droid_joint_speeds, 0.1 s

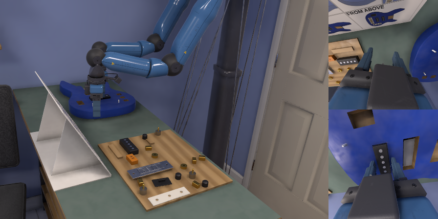R joints -24 24 70 0 -94 5, 540 -8 75, 0 0 -100, 33 -94 0, 45. L joints 8 21 82 0 -103 -8, 556 281 109, 0 -1 -100, -1 -100 1, 59. Torso joints 819. Base. Camera 555 1507 652, -21 -89 -40, -98 20 7

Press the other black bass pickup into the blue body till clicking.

[-0.14, 0.11, 0.14, 0.00, -0.24, -0.15, 0.52, 0.00, 0.00, 0.00, 0.00, 0.00, 0.00, 0.37, 0.000, 0.000, 0.000, 0.00]
